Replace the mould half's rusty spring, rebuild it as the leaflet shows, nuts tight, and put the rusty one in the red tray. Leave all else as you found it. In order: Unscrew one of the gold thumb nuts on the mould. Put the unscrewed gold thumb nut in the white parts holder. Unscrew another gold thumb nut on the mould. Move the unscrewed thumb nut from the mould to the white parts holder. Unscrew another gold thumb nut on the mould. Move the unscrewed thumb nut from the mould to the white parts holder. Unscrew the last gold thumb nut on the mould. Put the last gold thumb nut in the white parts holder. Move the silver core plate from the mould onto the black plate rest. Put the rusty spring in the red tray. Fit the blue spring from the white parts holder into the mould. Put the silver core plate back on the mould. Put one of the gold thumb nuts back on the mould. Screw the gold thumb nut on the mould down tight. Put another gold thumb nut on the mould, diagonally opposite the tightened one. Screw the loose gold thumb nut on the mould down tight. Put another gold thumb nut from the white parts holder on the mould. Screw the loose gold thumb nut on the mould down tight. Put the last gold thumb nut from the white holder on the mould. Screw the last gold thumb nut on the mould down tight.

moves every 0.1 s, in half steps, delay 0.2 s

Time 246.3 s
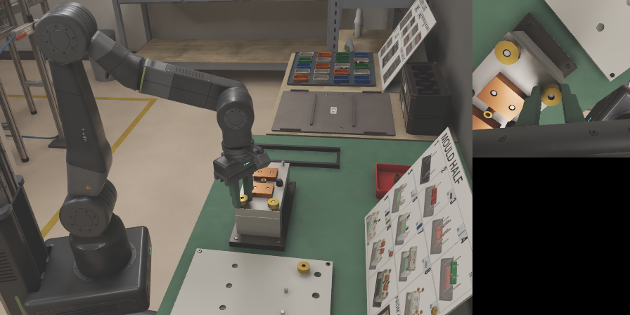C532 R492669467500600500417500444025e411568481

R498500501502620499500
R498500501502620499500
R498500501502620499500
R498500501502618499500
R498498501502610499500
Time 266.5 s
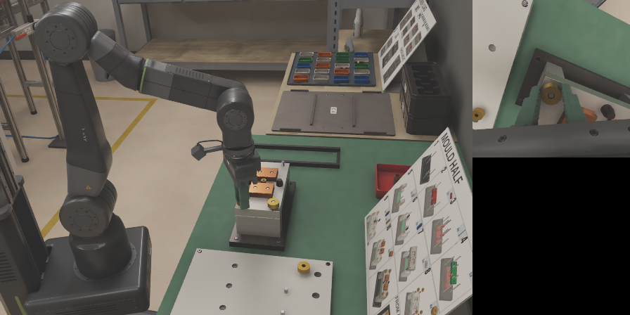C532 R492670467500600500472500596036e411568481

hold
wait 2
R499500498500452500500
R499500498500402500500
R500498500500384500500
R500498500500382500500
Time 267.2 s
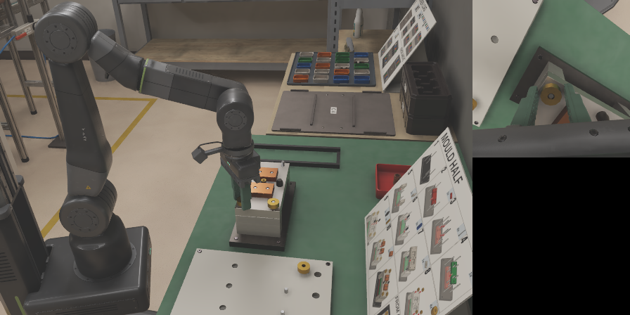C532 R492670467500600500440500580034e411568481

R498500501500382500500
R498500501500382500500
R500500500500382500500
R500498500500382500500
R498498501500384500500
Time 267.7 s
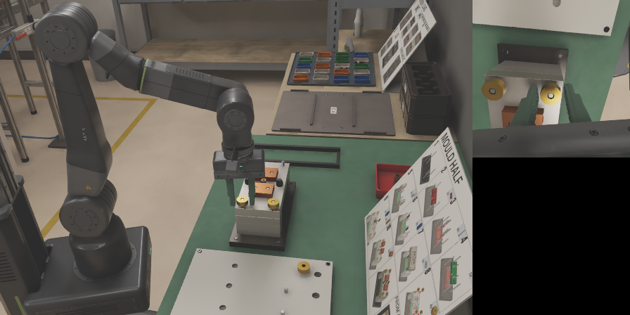C532 R492670467500600500400500492034e411568481

R497500500500384500500
R499500498500382500500
R500500500500382500500
R498500501499382498500
R498500501499382498500
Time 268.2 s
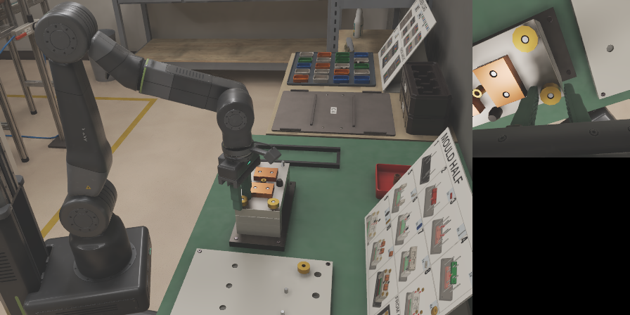C532 R492670467500600500473500404034e411568481

R500498500500382500500
R500498500500382500500
R500500500500382500500
R498500501500382500500
R498500501500382500500
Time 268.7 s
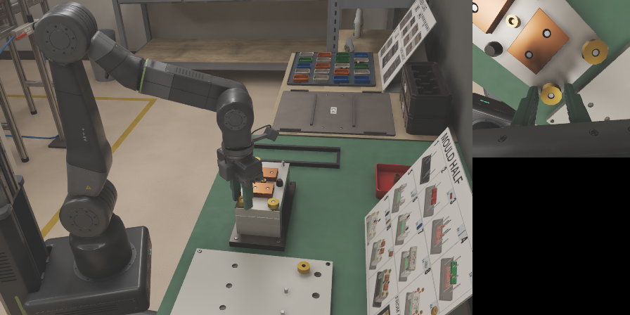C532 R492670467500600500575500434034e411568481

R497498500499382498500
R499498498499382498500
R500500500500390500466
R500500500500432500500
hold
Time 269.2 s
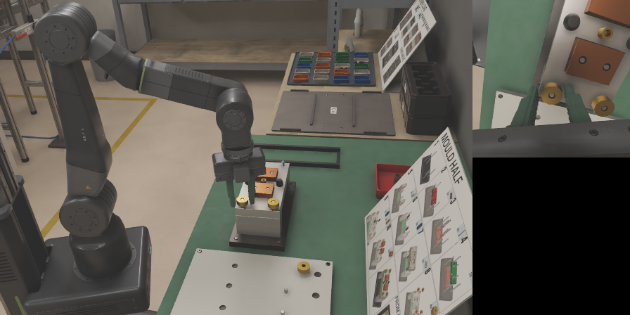C532 R492670467500600500593500536034e411568481

hold
R498500501500500500500
hold
R498500501500508500500
R498500501500550500500
R498500501500594500500
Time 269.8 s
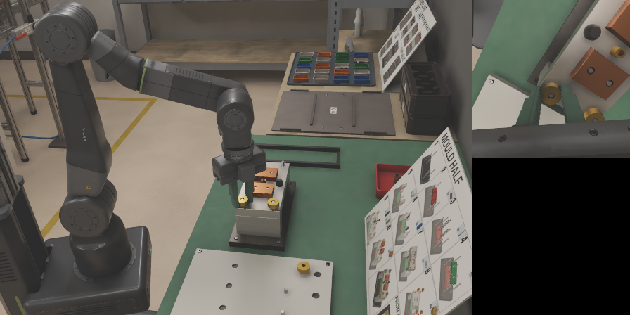C532 R492670467500600500589500545025e411568481

R498500501500614500500
R498500501500616500500
R498500501500618500500
R498500501501618502500
R498500501501618502500
